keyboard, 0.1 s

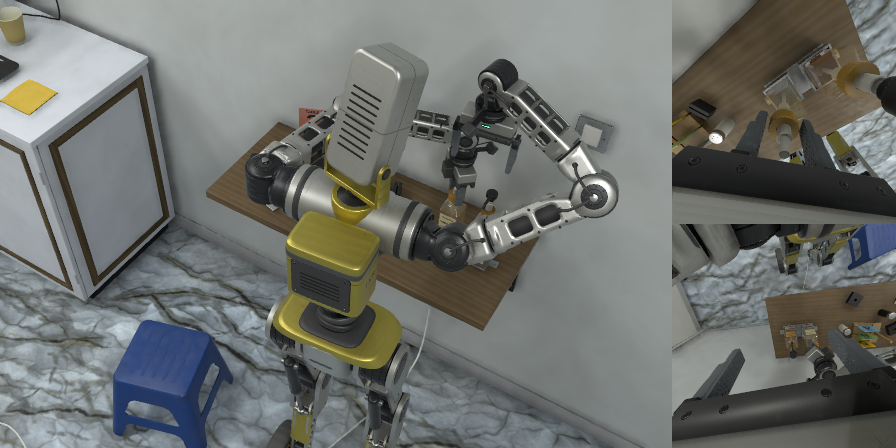R 332 1144 1266, 0 100 0, -90 0 44, 110. L 340 1470 1484, 0 100 0, 18 0 -98, 44. Base. Camera 1660, 1 73 68, 100 -2 0

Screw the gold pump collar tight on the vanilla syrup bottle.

L> q6
